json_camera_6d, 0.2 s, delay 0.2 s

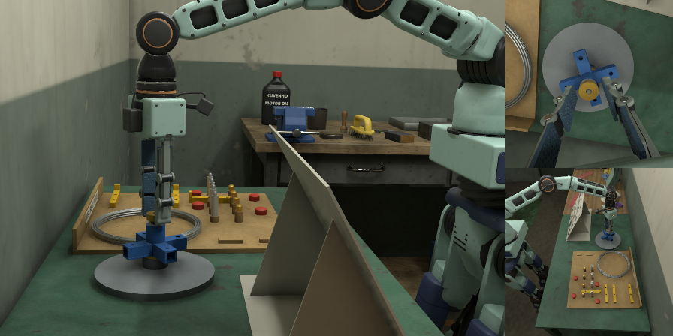R -159 64 991, -3 98 20, 55 18 -82, 42. Base. Camera 1249, 4 -98 -21
{"arm": {"position": [-0.159, 0.064, 0.991], "rotation": [0.838, -0.080, 0.540, 0.545, 0.184, -0.818], "gripper": 0.042}, "base": [0.000, 0.000, 0.000]}

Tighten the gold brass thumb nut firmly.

{"arm": {"position": [-0.159, 0.064, 0.991], "rotation": [0.771, -0.101, 0.629, 0.636, 0.174, -0.752], "gripper": 0.042}, "base": [0.000, 0.000, 0.000]}
